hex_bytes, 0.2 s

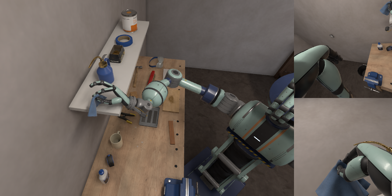R -204 516 426, -91 -4 -41, -20 -82 54, 17, tips 26 54 117, 21 66 127, 4 106 125, -13 107 121. L 378 355 280, 0 100 0, 81 0 59, 96, tips 15 12 123, 21 -106 124, 4 -106 125, -13 -107 122. Camera 1144, 0 76 64, 100 0 0

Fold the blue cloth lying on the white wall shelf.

8067657667B38027AEFA1800800800800800800800800800800800800800800800800800800000800800800800800800800800800800800800
